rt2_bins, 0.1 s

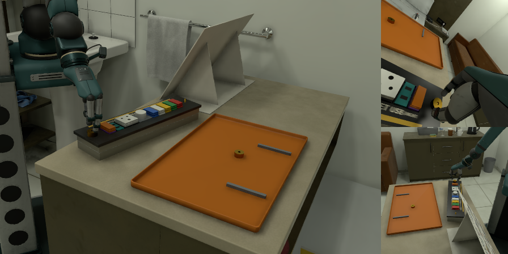R 99 -440 78, 0 -3 -100, 6 -100 3, 17, tips 15 24 125, 15 69 125, 7 43 74. Base. Camera -97 -1274 475, 44 79 -43, 89 -46 6

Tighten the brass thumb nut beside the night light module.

0 127 128 126 128 128 128 210 128 128 128 128 128 128 128 128 128 128 128 128
